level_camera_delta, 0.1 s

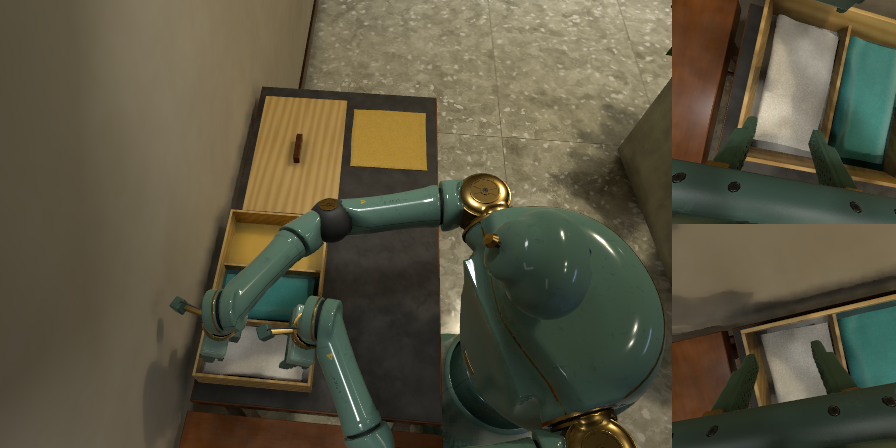R -261 1040 330, -31 95 3, 10 0 100, 60. L -102 1040 316, -37 93 4, 9 0 100, 60. Base. Camera 1958, 0 86 51, 100 0 0

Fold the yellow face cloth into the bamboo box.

R500500501500500500500 L500500501500500500500 B495491500
